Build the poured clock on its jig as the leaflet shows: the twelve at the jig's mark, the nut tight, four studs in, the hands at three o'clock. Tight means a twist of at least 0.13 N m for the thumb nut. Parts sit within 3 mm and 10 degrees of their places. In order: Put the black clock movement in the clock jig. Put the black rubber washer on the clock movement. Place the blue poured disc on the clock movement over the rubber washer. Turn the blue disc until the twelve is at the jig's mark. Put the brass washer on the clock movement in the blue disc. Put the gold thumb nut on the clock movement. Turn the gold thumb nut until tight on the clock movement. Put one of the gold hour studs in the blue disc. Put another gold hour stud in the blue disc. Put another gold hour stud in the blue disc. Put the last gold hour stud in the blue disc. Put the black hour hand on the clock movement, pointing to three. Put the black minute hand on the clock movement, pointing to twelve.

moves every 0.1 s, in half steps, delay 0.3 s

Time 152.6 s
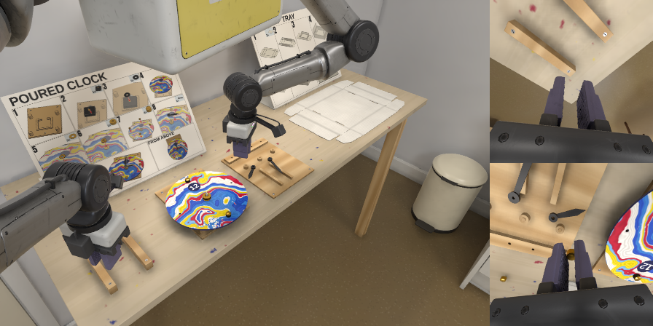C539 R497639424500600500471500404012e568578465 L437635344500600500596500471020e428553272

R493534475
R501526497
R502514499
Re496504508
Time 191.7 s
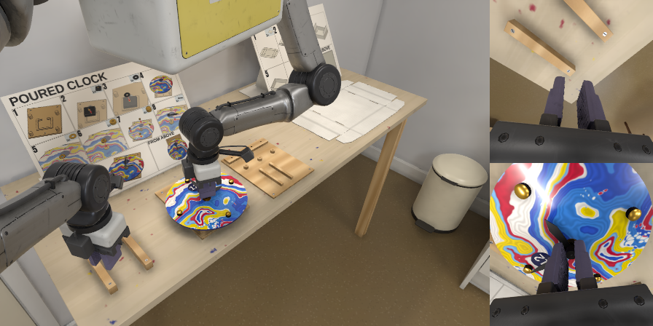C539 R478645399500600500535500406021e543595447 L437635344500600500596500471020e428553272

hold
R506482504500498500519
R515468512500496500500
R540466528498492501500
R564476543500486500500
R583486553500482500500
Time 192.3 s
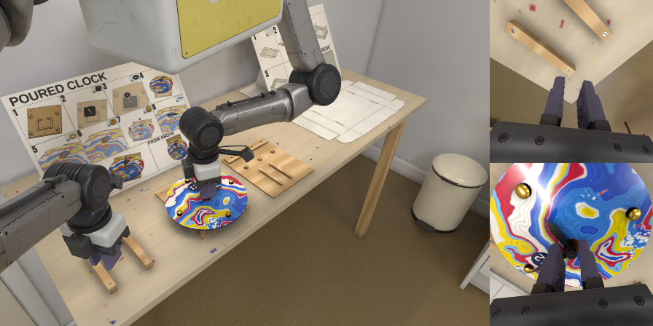C539 R479641400500600500536500407022e545595448 L437635344500600500596500471020e428553272

R586492556500482500500
R588496560500484500500
R589498559500484500500
R589500559500482500500e543436595
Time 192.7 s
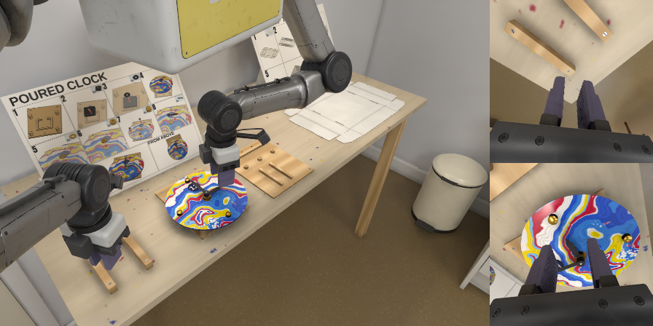C539 R494638410499600500546500411040e556587462 L437635344500600500596500471020e428553272

R588502560500482500500e534432594
R586502560500484500500e528430590
R587500558500484500500
R587496552500484500500
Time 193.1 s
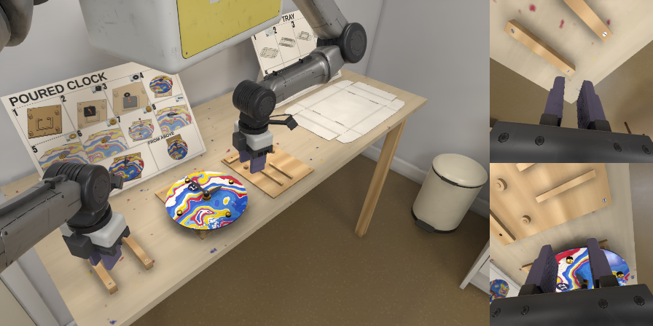C539 R512638422499600500557500418040e566574481 L437635344500600500596500471020e428553272

R581494547500484500500
R565496538500488500500
R544498529502492499500
R522498513
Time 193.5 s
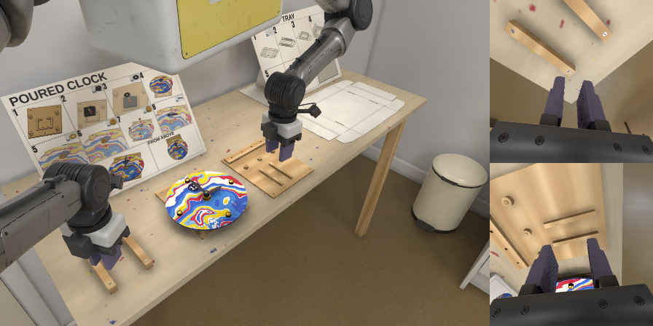C539 R527637432499600499565500424040e570559497 L437635345500600500596500471020e428553272

R508498504500498500500
R500500500
hold
hold
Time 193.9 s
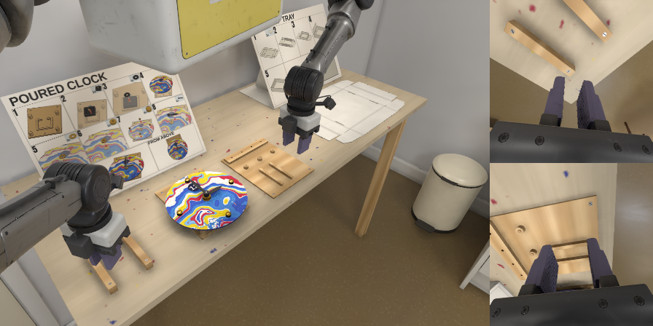C539 R535636437499600500568500427040e571554501 L437635344500600500596500471020e428553272

hold
hold
hold
hold
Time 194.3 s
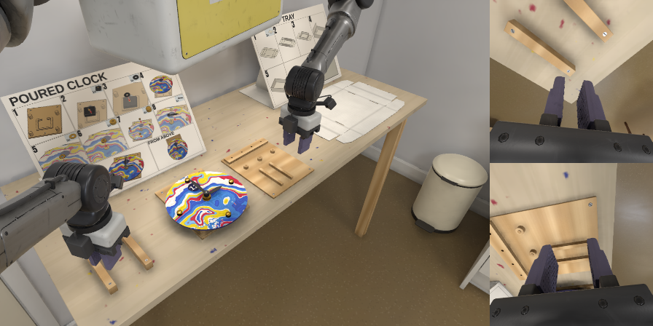C539 R535637437499600500569500427040e571554501 L437635344500600500596500471020e428553272

hold
hold
hold
hold
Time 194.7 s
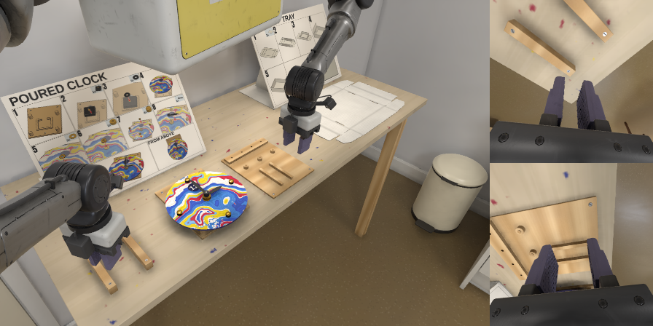C539 R535637437499600500569500427040e571554501 L437635344500600500596500471020e428553272

done
